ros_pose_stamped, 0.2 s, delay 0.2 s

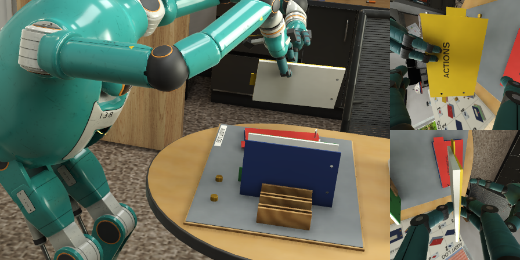R 564 132 1011, 17 57 -80, -33 80 50, 1, tips 0 -9 144, 12 10 146, -12 10 146. L 564 218 996, 33 -80 -50, -19 46 -87, 126, tips 0 90 136, 12 -89 137, -12 -89 137. Base. Camera 971 -1397 1521, -36 84 -40, 91 42 6
right_pose: {position: {x: 0.5640, y: 0.1325, z: 1.0106}, orientation: {x: -0.135, y: 0.940, z: 0.284, w: 0.132}}
right_gripper: {position: 0.0012}
right_thumb: {thumb_x: 0.0000, thumb_y: -0.0086, thumb_z: 0.1445}
right_index: {index_x: 0.0115, index_y: 0.0095, index_z: 0.1464}
right_middle: {middle_x: -0.0115, middle_y: 0.0099, middle_z: 0.1460}
left_pose: {position: {x: 0.5638, y: 0.2176, z: 0.9958}, orientation: {x: -0.169, y: 0.850, z: -0.490, w: 0.096}}
left_gripper: {position: 0.1261}
left_thumb: {thumb_x: 0.0000, thumb_y: 0.0900, thumb_z: 0.1356}
left_index: {index_x: 0.0115, index_y: -0.0890, index_z: 0.1371}
left_middle: {middle_x: -0.0115, middle_y: -0.0886, middle_z: 0.1369}
base: {forward: 0.0000, left: 0.0000, turn_left: 0.000}

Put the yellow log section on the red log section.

right_pose: {position: {x: 0.5640, y: 0.1322, z: 1.0111}, orientation: {x: -0.135, y: 0.940, z: 0.284, w: 0.132}}
right_gripper: {position: 0.0000}
right_thumb: {thumb_x: 0.0000, thumb_y: 0.0204, thumb_z: 0.1255}
right_index: {index_x: 0.0115, index_y: -0.0161, index_z: 0.1324}
right_middle: {middle_x: -0.0115, middle_y: -0.0150, middle_z: 0.1320}
left_pose: {position: {x: 0.5764, y: 0.1936, z: 0.9784}, orientation: {x: -0.166, y: 0.828, z: -0.528, w: 0.089}}
left_thumb: {thumb_x: 0.0000, thumb_y: 0.0908, thumb_z: 0.1353}
left_index: {index_x: 0.0115, index_y: -0.0882, index_z: 0.1365}
left_middle: {middle_x: -0.0115, middle_y: -0.0883, middle_z: 0.1374}
base: {forward: -0.0002, left: 0.0001, turn_left: 0.000}
